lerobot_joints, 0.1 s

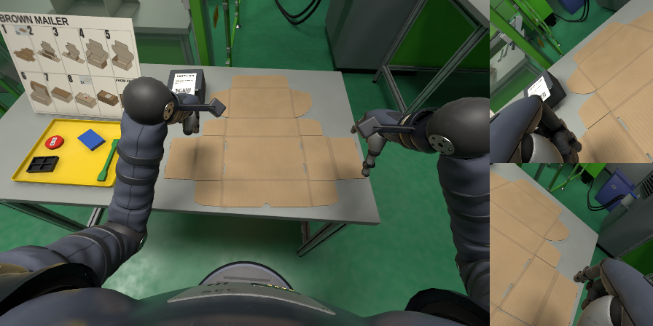R joints 23 39 -11 143 37 -111 39, 418 -235 977, 1 0 -100, 100 2 1, 69, tips 15 -11 123, 15 103 125, 6 43 74, -10 40 67, -21 39 62. L joints 23 10 -17 130 5 -113 21, 478 155 943, 2 0 -100, -100 0 -2, 0, tips 21 -45 81, 17 -48 125, 6 -44 74, -10 -40 66, -22 -39 59. Torso joints 678. Camera 119 5 1375, 52 3 -85, 6 -100 0
{"right_j1.pos": 22.6, "right_j2.pos": 39.0, "right_j3.pos": -10.5, "right_j4.pos": 142.7, "right_j5.pos": 37.1, "right_j6.pos": -111.4, "right_j7.pos": 38.5, "right_grip.pos": 72, "right_thumb_x.pos": 15.2, "right_thumb_y.pos": -10.7, "right_thumb_z.pos": 123.5, "right_index_x.pos": 15.5, "right_index_y.pos": 103.1, "right_index_z.pos": 124.6, "right_middle_x.pos": 5.9, "right_middle_y.pos": 43.4, "right_middle_z.pos": 74.2, "right_ring_x.pos": -10.2, "right_ring_y.pos": 40.0, "right_ring_z.pos": 66.8, "right_little_x.pos": -21.4, "right_little_y.pos": 39.0, "right_little_z.pos": 62.3, "left_j1.pos": 23.3, "left_j2.pos": 9.9, "left_j3.pos": -17.5, "left_j4.pos": 130.1, "left_j5.pos": 5.1, "left_j6.pos": -112.8, "left_j7.pos": 21.4, "left_grip.pos": 0, "left_thumb_x.pos": 21.5, "left_thumb_y.pos": -44.6, "left_thumb_z.pos": 80.7, "left_index_x.pos": 17.2, "left_index_y.pos": -47.9, "left_index_z.pos": 124.5, "left_middle_x.pos": 6.2, "left_middle_y.pos": -43.6, "left_middle_z.pos": 74.4, "left_ring_x.pos": -9.7, "left_ring_y.pos": -39.9, "left_ring_z.pos": 66.1, "left_little_x.pos": -22.5, "left_little_y.pos": -38.9, "left_little_z.pos": 59.5, "t1.pos": 678.3}

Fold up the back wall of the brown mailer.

{"right_j1.pos": 20.7, "right_j2.pos": 40.8, "right_j3.pos": -11.8, "right_j4.pos": 138.0, "right_j5.pos": 37.1, "right_j6.pos": -99.9, "right_j7.pos": 34.2, "right_grip.pos": 65, "right_thumb_x.pos": 15.2, "right_thumb_y.pos": -2.4, "right_thumb_z.pos": 125.4, "right_index_x.pos": 15.5, "right_index_y.pos": 96.7, "right_index_z.pos": 126.1, "right_middle_x.pos": 5.9, "right_middle_y.pos": 43.4, "right_middle_z.pos": 73.5, "right_ring_x.pos": -10.2, "right_ring_y.pos": 39.9, "right_ring_z.pos": 65.5, "right_little_x.pos": -21.4, "right_little_y.pos": 38.9, "right_little_z.pos": 59.4, "left_j1.pos": 22.3, "left_j2.pos": 12.9, "left_j3.pos": -23.7, "left_j4.pos": 131.6, "left_j5.pos": 4.3, "left_j6.pos": -107.4, "left_j7.pos": 27.2, "left_grip.pos": 0, "left_thumb_x.pos": 22.3, "left_thumb_y.pos": -45.0, "left_thumb_z.pos": 80.4, "left_index_x.pos": 16.9, "left_index_y.pos": -48.3, "left_index_z.pos": 124.8, "left_middle_x.pos": 6.2, "left_middle_y.pos": -43.4, "left_middle_z.pos": 74.3, "left_ring_x.pos": -9.7, "left_ring_y.pos": -39.9, "left_ring_z.pos": 66.0, "left_little_x.pos": -22.5, "left_little_y.pos": -38.9, "left_little_z.pos": 59.8, "t1.pos": 677.6}
